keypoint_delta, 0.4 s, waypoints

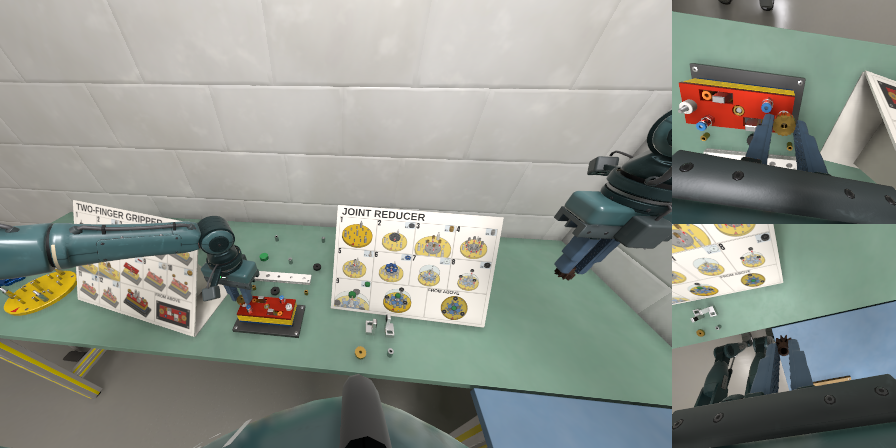R 380 272 243, 1 100 -1, 100 -1 -9, 13. L -242 501 337, -1 100 0, -98 -1 19, 26. Base. Head 5 38. Camera 599, 0 62 79, 100 0 0

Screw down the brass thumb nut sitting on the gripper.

R500500500513500499487500501 L500500500527500498474500502 B500500500
